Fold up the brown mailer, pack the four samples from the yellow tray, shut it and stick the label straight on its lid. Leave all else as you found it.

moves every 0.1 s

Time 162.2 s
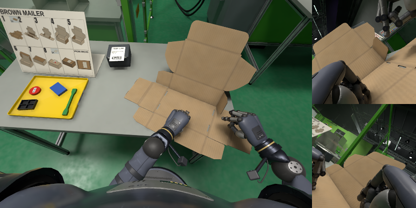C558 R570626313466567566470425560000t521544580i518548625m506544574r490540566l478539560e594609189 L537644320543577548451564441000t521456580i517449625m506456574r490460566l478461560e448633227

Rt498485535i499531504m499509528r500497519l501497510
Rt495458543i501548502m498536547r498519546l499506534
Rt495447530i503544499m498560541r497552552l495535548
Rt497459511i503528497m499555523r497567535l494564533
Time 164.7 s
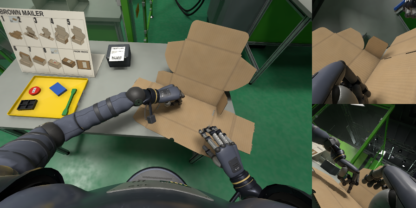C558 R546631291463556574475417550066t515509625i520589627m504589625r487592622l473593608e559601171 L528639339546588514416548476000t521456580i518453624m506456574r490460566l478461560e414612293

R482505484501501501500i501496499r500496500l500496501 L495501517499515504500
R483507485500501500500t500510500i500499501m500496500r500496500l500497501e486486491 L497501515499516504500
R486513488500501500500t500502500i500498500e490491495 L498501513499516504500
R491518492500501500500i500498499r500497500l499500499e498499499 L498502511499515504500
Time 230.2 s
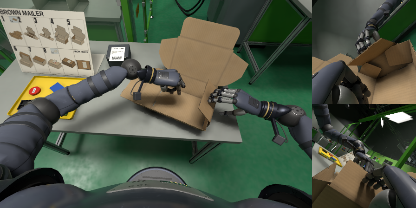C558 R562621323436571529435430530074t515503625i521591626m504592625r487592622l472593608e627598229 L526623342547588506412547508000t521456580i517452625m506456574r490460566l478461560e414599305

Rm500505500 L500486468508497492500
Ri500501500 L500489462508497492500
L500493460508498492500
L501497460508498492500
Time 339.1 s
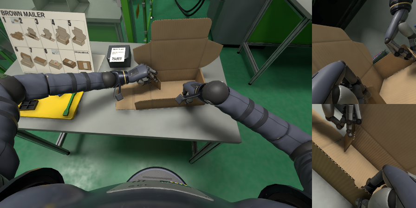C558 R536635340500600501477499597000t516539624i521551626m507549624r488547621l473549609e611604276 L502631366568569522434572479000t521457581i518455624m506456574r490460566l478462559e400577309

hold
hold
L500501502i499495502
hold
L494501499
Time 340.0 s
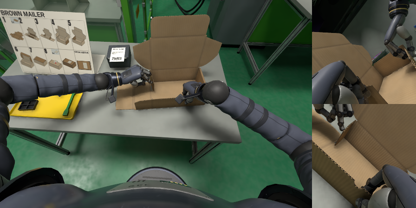C558 R536635340500600501477499597000t516539624i521551626m507549624r488547621l473549609e611604276 L493630363568569523434572479000t521456581i517452624m506456574r490460566l478462559e394574305

L474493484i500498501
L476492482
L477493480i500499500
L480494477i500501500
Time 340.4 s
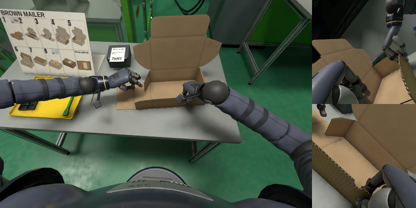C558 R536635340500600501477499597000t516539624i521551626m507549624r488547621l473549609e611604276 L482627354568569523434572479000t521456581i517451625m506456574r490460566l478462559e384570296

L483495475
L488497473i500501500
L492498472
L496501472e489496482
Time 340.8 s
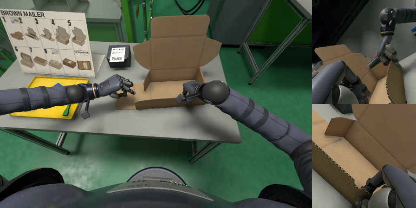C558 R536635340500600501477499597000t516539624i521551626m507549624r488547621l473549609e611604276 L477625342568569523434572478000t521456581i517452625m506456574r490460566l478462559e376568286

L500505474
L508512479
L514515485
L516513493
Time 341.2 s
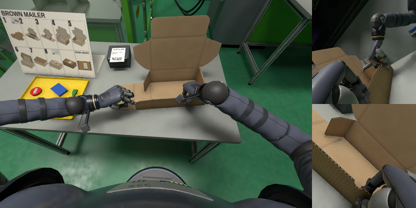C558 R537635340500600501477499597000t516539624i521551626m507549624r488547621l473549609e611604276 L478628333568569522434572479000t521456581i517452624m506456574r490460566l478462559e375571283

L514510499
L508506501
L503502501
hold
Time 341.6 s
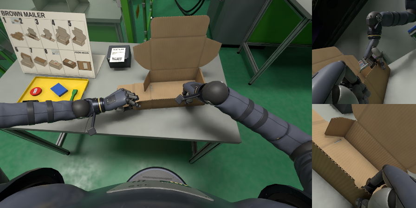C558 R536635340500600501477499597000t516539624i521551626m507549624r488547621l473549609e611604276 L483631331568569522434572479000t521456581i517452624m506456574r490460566l478462559e376574284

hold
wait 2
L500501503
L500502504
hold
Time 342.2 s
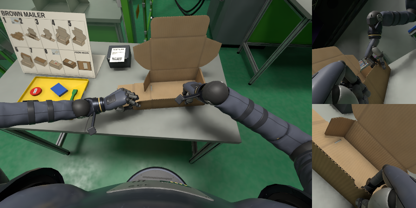C558 R536635340500600501477499597000t516539624i521551626m507549624r488547621l473549609e611604276 L483632332568569522434572479000t521456581i517452624m506456574r490460566l478462559e377574285

hold
hold
L500501505500499500500
L499502509
L499501515
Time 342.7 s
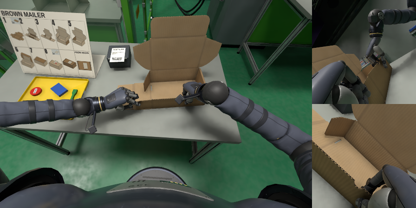C558 R536635340500600501477499597000t516539624i521551626m507549624r488547621l473549609e611604276 L482632334568569523434572478000t521456581i517452624m506456574r490460566l478462559e377574285

L501500520
L503500522
L505501521i500499500
L508500520
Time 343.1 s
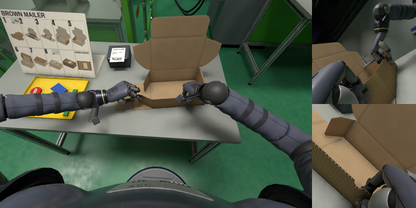C558 R536635340500600501477499597000t516539624i521551626m507549624r488547621l473549609e611604276 L484632342568569523434572478000t521456581i518454624m506456574r490460566l478462559e380574290

L511500518
L514500516e511501515
L516500515
L517500513
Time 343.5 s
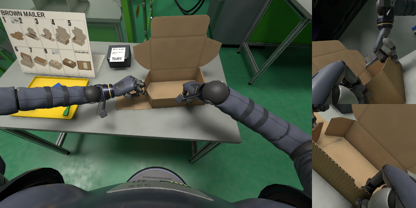C558 R536635340500600501477499597000t516539624i521551626m507549624r488547621l473549609e611604276 L490631349568569523434572478000t521457581i518456623m506456574r490460566l478462559e385574296

L518501511
L520501507i499495502
L520501505
L520501502i498494502
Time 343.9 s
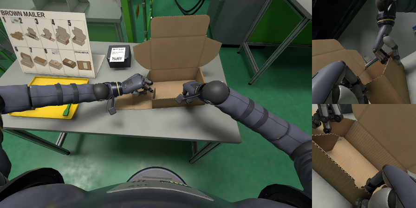C558 R536635340500600501477499597000t516539624i521551626m507549624r488547621l473549609e611604276 L498631351568569523434572478000t521456581i517453624m506456574r490460566l478462559e390577301

L520501499i498494502
L516501497
L511502497
L506502499
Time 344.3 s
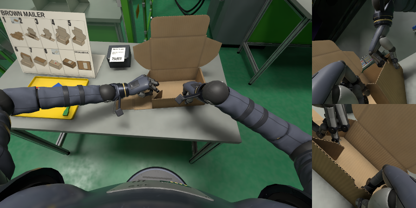C558 R536635340500600501477499597000t516539624i521551626m507549624r488547621l473549609e611604276 L504631350568569523434572478000t521456581i517449625m506456574r490460566l478462559e393581302

Li499499500
hold
hold
L501501500i499499500
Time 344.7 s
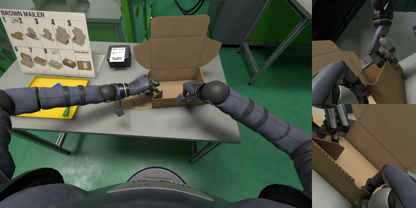C558 R536635340500600501477499597000t516539624i521551626m507549624r488547621l473549609e611604276 L504631350568569523434572478000t521456581i517451625m506456574r490460566l478462559e393582302

L503501500
L505501500499501501500
L505501499
L505501498500500500500i499496501
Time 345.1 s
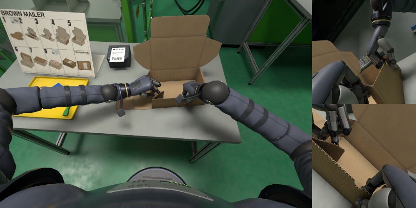C558 R536635340500600501477499597000t516539624i521551626m507549624r488547621l473549609e611604276 L506631349568570522434571478000t521456581i517453624m506456574r490460566l478462559e394582302

L505501497
L505501497i499495501
L505501498
L505501497i499494501
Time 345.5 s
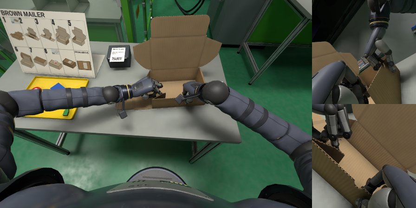C558 R536635340500600501477499597000t516539624i520551626m507549624r488547621l473549609e611604276 L508632347568570522434572478000t521456581i517453624m506456574r490460566l478462559e394584301

L505501497
L504501497
L504501496i499494502
L504501496
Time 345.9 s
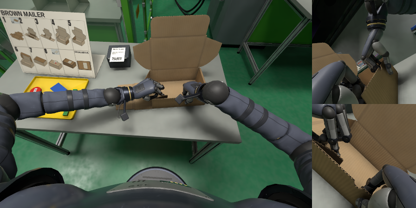C558 R536635340500600501477499597000t516539624i520551626m507549624r488547621l473549609e611604276 L510632345568570522434572478000t521456581i517450625m506456574r490460566l478462559e394586300

L503501498
Li499498500
hold
Li500501499
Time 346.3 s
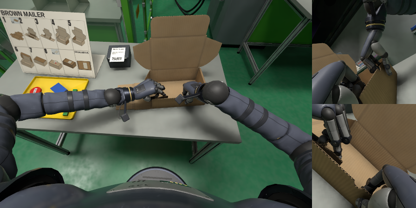C558 R536635340500600501477499597000t516539624i520551626m507549624r488547621l473549609e611604276 L510632344568570522434572478000t521456581i516448625m506456574r490460566l478462559e394586300

Li500502499
hold
Li500502500
Li500502500
hold
Li500503499
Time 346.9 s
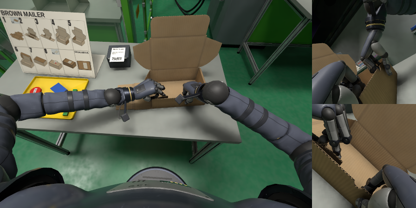C558 R536635340500600501477499597000t516539624i520551626m507549624r488547621l473549609e611604276 L510632344568570522434572478000t521456581i517449625m506456574r490460566l478462559e394586300

L499501502
L497500506
L494500511
L489500515
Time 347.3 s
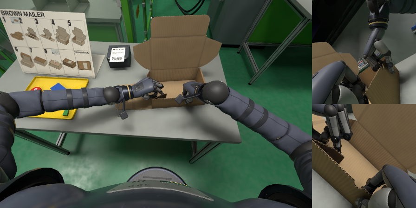C558 R536635340500600501477499597000t516539624i520551626m507549624r488547621l473549609e611604276 L508631347568570522434572478000t521456581i517451625m506456574r490460566l478462559e394585301

L485501515
L483501513
L482501509i500499500
L480500505
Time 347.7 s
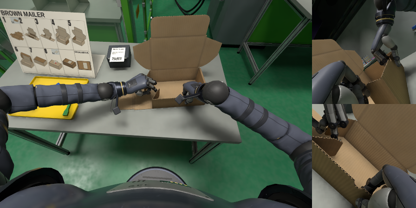C558 R536635340500600501477499597000t516539624i520551626m507549624r488547621l473549609e611604276 L500631351568570522434572478000t521456581i517451625m506456574r490460566l478462559e392579302

L479500502i500501500
L479500502501500500500i501504499
L480501503502499501500i500503499
L481501507502498501500i500501500e493492495
